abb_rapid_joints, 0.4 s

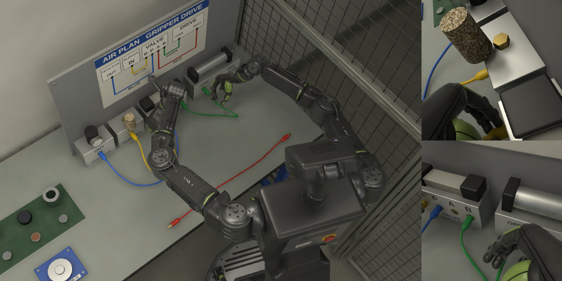R joints 80 4 -79 41 98 -61 20, 604 67 116, -43 38 -81, 87 41 -27, 30, tips 15 24 125, 24 69 125, 6 70 125, -10 40 66, -22 39 59. L joints 75 30 -78 58 59 -102 148, 595 314 59, 24 -16 -96, 47 -85 25, 8, tips 13 -37 123, 25 -59 125, 6 -60 125, -10 -43 56, -22 -42 51. Torso joints 463. Base. Camera -432 546 1856, 44 -20 -88, -30 -95 6
T_ROB_R: MoveAbsJ [79.6,3.7,-78.8,40.9,98.2,-60.9,19.8], vmax, fine, tool0;
T_ROB_R: g_MoveTo 29.9;
T_ROB_R: Set_thumb [15.1,24.4,124.5];
T_ROB_R: Set_index [23.8,69.0,125.4];
T_ROB_R: Set_middle [6.4,69.6,125.4];
T_ROB_R: Set_ring [-9.9,40.1,65.9];
T_ROB_R: Set_little [-21.5,38.8,59.4];
T_ROB_L: MoveAbsJ [75.0,30.3,-77.9,57.9,58.9,-101.8,147.6], vmax, fine, tool0;
T_ROB_L: g_MoveTo 7.6;
T_ROB_L: Set_thumb [12.7,-36.9,122.9];
T_ROB_L: Set_index [24.7,-59.0,125.3];
T_ROB_L: Set_middle [6.1,-59.9,124.8];
T_ROB_L: Set_ring [-9.9,-43.1,55.7];
T_ROB_L: Set_little [-22.0,-42.0,50.8];
Set_torso [463.1];
Set_base [0.0,0.0,0.0];

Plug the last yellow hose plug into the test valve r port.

T_ROB_R: MoveAbsJ [79.6,3.1,-78.7,39.6,98.4,-61.1,19.1], vmax, fine, tool0;
T_ROB_R: g_MoveTo 29.8;
T_ROB_R: Set_thumb [15.0,24.2,124.8];
T_ROB_R: Set_index [23.8,68.4,125.5];
T_ROB_R: Set_middle [6.4,69.7,125.4];
T_ROB_R: Set_ring [-10.0,40.1,65.8];
T_ROB_R: Set_little [-20.8,38.7,58.6];
T_ROB_L: MoveAbsJ [75.9,27.4,-78.8,52.7,56.7,-101.3,145.3], vmax, fine, tool0;
T_ROB_L: g_MoveTo 0.0;
T_ROB_L: Set_thumb [18.5,-63.3,111.0];
T_ROB_L: Set_index [21.6,-44.5,119.8];
T_ROB_L: Set_middle [5.4,-44.7,117.7];
T_ROB_L: Set_ring [-10.0,-43.2,55.3];
T_ROB_L: Set_little [-21.6,-42.1,50.9];
